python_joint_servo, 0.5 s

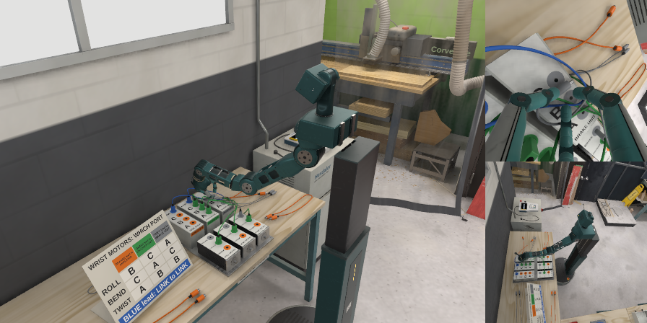R joints -11 44 57 -17 -72 161, 644 12 145, -7 -49 -87, -92 -31 25, 26, tips 0 -21 153, 18 11 153, -19 11 153. Torso joints 752. Base. Camera -559 1183 1252, 56 -67 -48, -78 -63 -2
arm.servo_j([-0.197, 0.770, 0.998, -0.295, -1.248, 2.814])
arm.gripper.move(0.026)
arm.move_thumb(0.000, -0.021, 0.153)
arm.move_index(0.018, 0.011, 0.153)
arm.move_middle(-0.019, 0.011, 0.153)
torso.move(0.752)
base.move(0.000, 0.000, 0.000)

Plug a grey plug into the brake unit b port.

arm.servo_j([-0.196, 0.770, 0.970, -0.297, -1.222, 2.822])
arm.move_thumb(0.000, -0.021, 0.152)
arm.move_middle(-0.019, 0.010, 0.153)
